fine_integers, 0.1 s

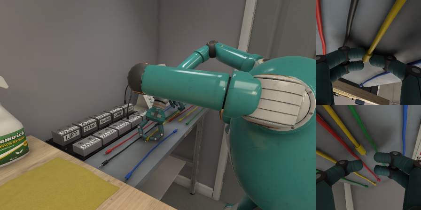R 481 -292 887, 5 -51 -86, 90 -36 26, 16, tips 0 -17 129, 12 16 131, -12 16 131. L 463 80 854, 4 50 -87, -90 -35 -25, 6, tips 0 10 129, 12 -13 130, -12 -14 129. Base. Camera 101 671 1262, 45 -83 -33, -88 -48 3
48101,-29158,88745,22359,14074,-3327,1598,0,-1690,12933,1152,1631,13089,-1152,1603,13067,46315,8049,85434,-22407,14331,3291,642,0,1020,12892,1151,-1251,13037,-1152,-1413,12935,0,0,0

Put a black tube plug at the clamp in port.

48147,-29096,88742,22358,14075,-3329,1644,0,-1710,12940,1151,1619,13095,-1152,1646,13032,46305,8098,85584,-22407,14336,3289,0,0,547,12589,1151,-751,12838,-1152,-1096,12882,20,1,-3
